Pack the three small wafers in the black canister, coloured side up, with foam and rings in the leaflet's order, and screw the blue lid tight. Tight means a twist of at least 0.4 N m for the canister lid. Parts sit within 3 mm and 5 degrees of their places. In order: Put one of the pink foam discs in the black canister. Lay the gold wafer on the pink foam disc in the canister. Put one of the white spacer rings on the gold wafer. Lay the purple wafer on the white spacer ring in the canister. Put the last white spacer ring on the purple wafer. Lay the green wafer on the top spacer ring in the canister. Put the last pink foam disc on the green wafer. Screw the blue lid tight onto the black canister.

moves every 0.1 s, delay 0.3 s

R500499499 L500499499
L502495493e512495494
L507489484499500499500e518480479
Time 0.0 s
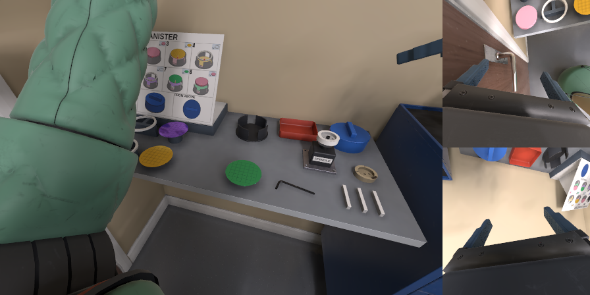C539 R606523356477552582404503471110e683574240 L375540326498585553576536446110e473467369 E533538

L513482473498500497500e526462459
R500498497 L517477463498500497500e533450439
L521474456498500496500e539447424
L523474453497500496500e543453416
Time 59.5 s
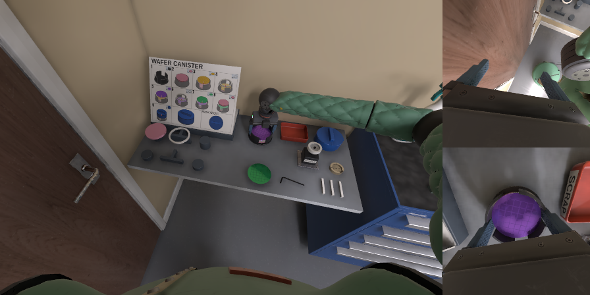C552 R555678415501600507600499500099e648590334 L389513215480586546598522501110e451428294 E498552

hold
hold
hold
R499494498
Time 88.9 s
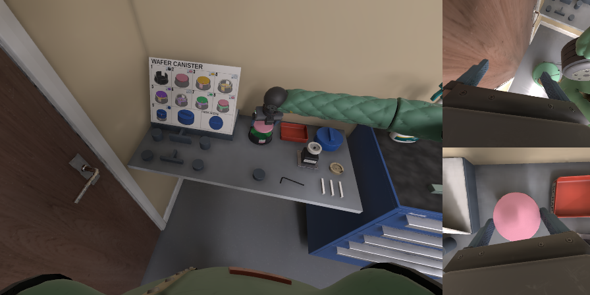C552 R555665415500594534600500500095e657584328 L389513215480586546598522501110e451427294 E498552

R499498499
hold
hold
R498498499
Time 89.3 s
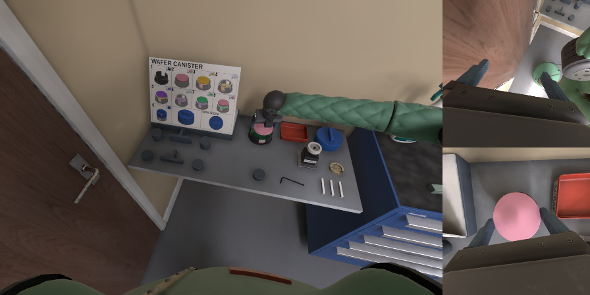C552 R556667415500594534600500499095e657585328 L389513215480586546598522501110e451427294 E498552

R497498500
hold
R498498499
hold
hold
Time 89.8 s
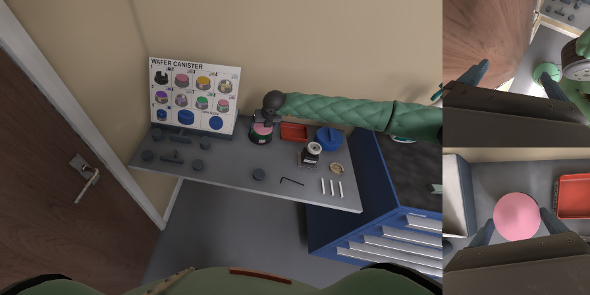C552 R555667415500594534600500499095e656585328 L389514215480586546598522501110e451427294 E498552

R499501499
R499505499
R499507499
R500507499
R500508499
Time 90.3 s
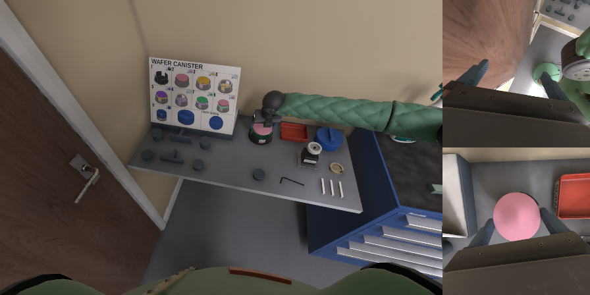C552 R555668415500594534600500499095e656585328 L389513215480586546598522501110e451427294 E498552

R499509499
R499510499
R499510498
R499507498
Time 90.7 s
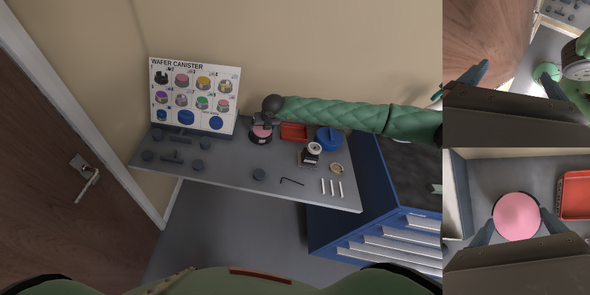C552 R555672415500594534600500499095e655587328 L389513215480586546598522501110e451427294 E498552

hold
hold
R499498499500500500515
hold
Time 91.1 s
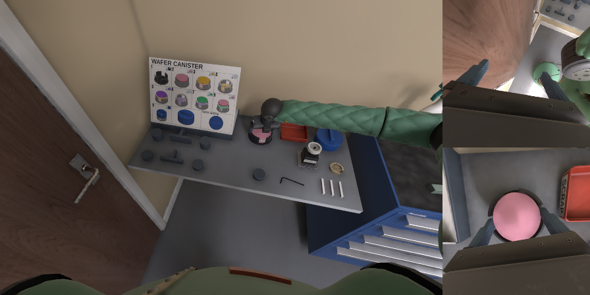C552 R555676415500594534600500499095e655589328 L389513215480586546598522501110e451427294 E498552

hold
hold
R499496499
R499487499
R500475499
